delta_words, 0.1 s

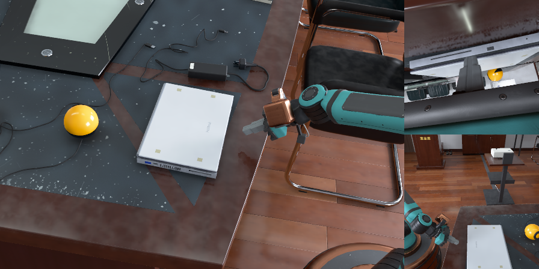R 214 1007 958, -73 66 14, -19 0 -98, 0. Camera 1065, 6 73 68, 100 -8 0

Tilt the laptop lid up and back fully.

R left 7 down 8 away 2
